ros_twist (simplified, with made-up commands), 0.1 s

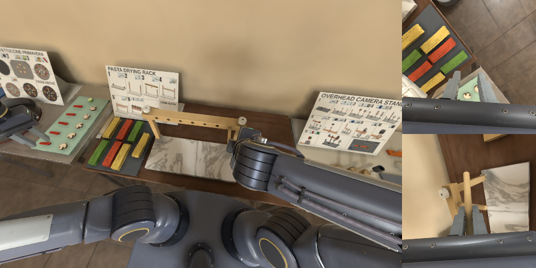R 299 -75 319, 65 -4 -76, -75 12 -65, 11. L 212 599 303, 0 0 -100, -72 69 0, 30. Base. Camera 40 13 731, 55 9 -83, 16 -99 0

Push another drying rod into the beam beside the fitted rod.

right_twist: {linear: {x: -0.020, y: 0.125, z: 0.064}, angular: {x: -0.57, y: -0.13, z: 1.07}}
right_gripper: {position: 0.000}
left_twist: {linear: {x: 0.000, y: 0.000, z: 0.000}, angular: {x: 0.00, y: 0.00, z: 0.00}}
left_gripper: {position: 0.030}
cmd_vel: {linear: {x: 0.000, y: 0.000}, angular: {z: 0.00}}
